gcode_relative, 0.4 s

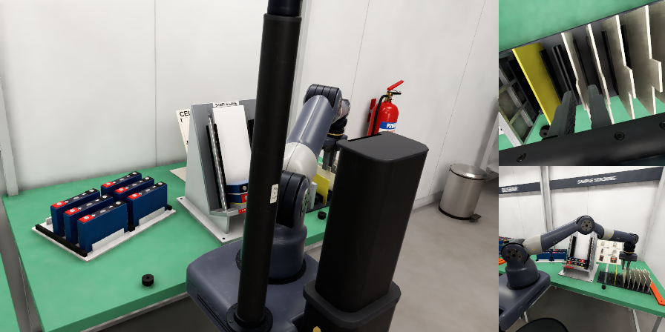R 410 -569 123, 1 0 -100, -2 -100 0, 19. Base. Camera -506 548 704, 71 -58 -40, -60 -80 8

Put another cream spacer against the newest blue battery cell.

G91 G1 X0.0 Y0.0 Z-2.8 A0.0 B0.0 C0.0 S0.0
